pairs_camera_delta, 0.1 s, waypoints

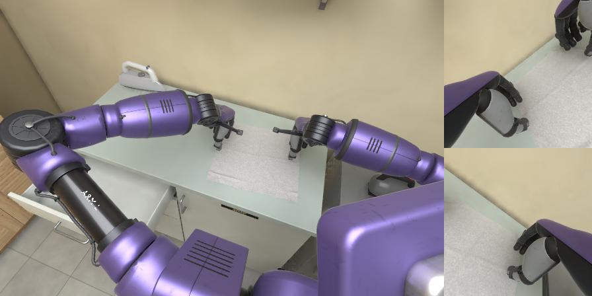R 331 4 1128, -6 61 79, 34 -73 59, 57, tips 26 40 218, 37 123 219, 7 123 219, -22 124 213, -48 128 191. L 0 -37 1130, -5 64 77, -34 71 -62, 57, tips 26 -40 218, 37 -123 220, 7 -123 219, -22 -124 213, -48 -127 191. Camera 1807, 6 -64 -77

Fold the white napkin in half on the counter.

R: position x=-15 y=+44 z=-44 rotation rx=-2.2 ry=-0.2 rz=-0.5 grip=-1 thumb thumb_x=+0 thumb_y=+0 thumb_z=+0 index index_x=+0 index_y=-1 index_z=+0 middle middle_x=+0 middle_y=-1 middle_z=+0 ring ring_x=+0 ring_y=-1 ring_z=+0 little little_x=+0 little_y=+0 little_z=+0 | L: position x=+0 y=+0 z=-1 rotation rx=+0.4 ry=-0.2 rz=+0.3 grip=-1 thumb thumb_x=+0 thumb_y=+0 thumb_z=+0 index index_x=+0 index_y=+1 index_z=-1 middle middle_x=+0 middle_y=+0 middle_z=+0 ring ring_x=+0 ring_y=+0 ring_z=+0 little little_x=+0 little_y=+1 little_z=+0
